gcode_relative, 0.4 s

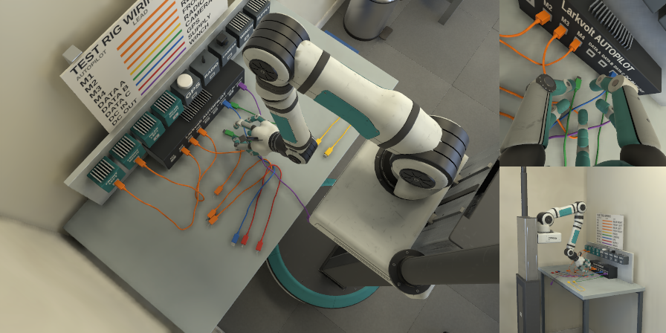R 479 50 926, 76 5 -65, -14 -96 -23, 47, tips 0 -32 147, 30 -10 146, 18 25 147, -18 25 146, -30 -10 147. Base. Camera 192 420 2126, 16 -24 -96, -79 -61 2

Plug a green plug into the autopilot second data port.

G91 G1 X37.8 Y2.6 Z-1.1 A0.0 B0.0 C-3.4 S46.9
